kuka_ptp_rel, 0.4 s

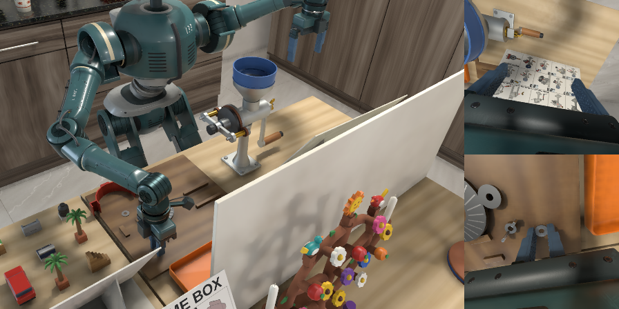R joints 64 42 -62 66 -112 92 -71, 562 -344 800, 0 -1 -100, 100 0 0, 20. L joints 128 47 -97 88 116 -111 44, 440 265 1150, 0 0 -100, 0 100 0, 110. Torso joints 330. Base. Camera 1192 -697 1682, -58 54 -62, 64 77 7

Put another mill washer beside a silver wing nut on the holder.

R: PTP_REL {A1 -0.01, A2 0.02, A3 0.00, A4 0.06, A5 -0.02, A6 -0.01, A7 0.00}
R: GRIP(29.7)
